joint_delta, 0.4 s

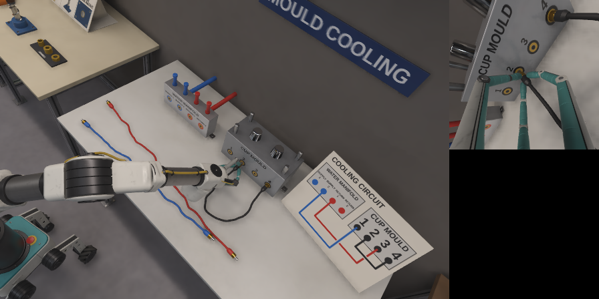R joints -21 131 -22 74 -114 -17 76, 704 -722 52, 84 -19 -51, -50 11 -86, 15, tips 0 -13 199, 13 5 199, -13 6 199. Torso joints 205. Base. Camera 63 -832 1030, 57 16 -81, 49 -85 18

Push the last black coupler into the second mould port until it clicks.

R475509509479500492518485t500502499i491498497m508497498 B500500500
